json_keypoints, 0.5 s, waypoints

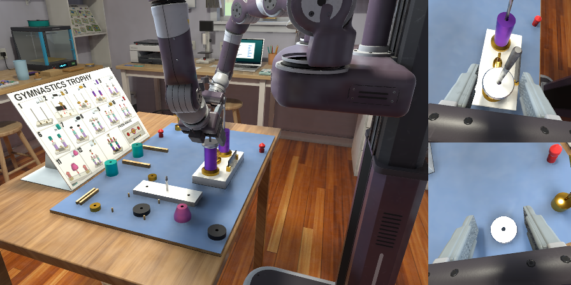R 459 -288 60, 14 69 -71, 98 -19 1, 68. L 310 54 139, -1 -71 -71, -100 1 0, 61. Base. Camera 41 790 471, 30 -86 -40, -94 -33 0
{"right": {"points": [443.0, -370.6, 145.2, 415.8, -279.9, 59.2, 502.7, -296.4, 59.9]}, "left": {"points": [310.3, 139.1, 223.8, 269.4, 54.6, 139.0, 350.0, 54.1, 138.9]}, "base": [0.0, 0.0, 0.000]}

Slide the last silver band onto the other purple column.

{"right": {"points": [442.7, -371.6, 144.6, 415.3, -280.1, 59.6, 502.2, -296.4, 60.0]}, "left": {"points": [321.2, 177.4, 235.9, 280.4, 92.8, 151.0, 361.0, 92.2, 151.1]}, "base": [0.3, 0.1, 0.001]}
